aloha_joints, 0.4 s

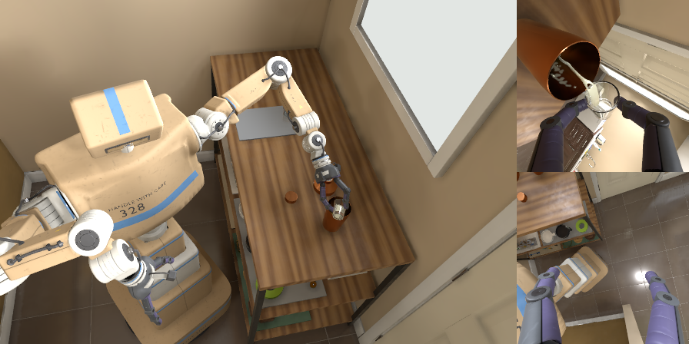R joints 135 24 -93 91 -84 40 -148, 385 -127 1216, 11 28 -95, 70 -71 -13, 126, tips 0 -74 146, 0 74 147. L joints 28 106 -53 113 -1 1 -58, 454 496 1054, 85 -21 -48, 53 37 76, 34, tips 0 25 146, 0 -25 146. Torso joints 524. Base. Camera 748 -218 2182, -41 42 -81, 65 76 7
[0.486, 1.843, -0.920, 1.981, -0.012, 0.025, -1.014, 0.27, 0.000, 0.025, 0.146, 0.000, -0.025, 0.146, 2.354, 0.414, -1.628, 1.595, -1.459, 0.697, -2.589, 1.00, 0.000, -0.074, 0.146, 0.000, 0.074, 0.147, 0.524, 0.000, 0.000, 0.000]

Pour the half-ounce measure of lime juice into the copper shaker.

[0.500, 1.811, -1.178, 1.975, 0.395, -0.012, -0.922, 0.15, 0.000, 0.009, 0.141, 0.000, 0.000, 0.137, 2.354, 0.414, -1.628, 1.595, -1.459, 0.697, -2.589, 1.00, 0.000, -0.074, 0.146, 0.000, 0.074, 0.147, 0.524, 0.000, 0.000, 0.000]
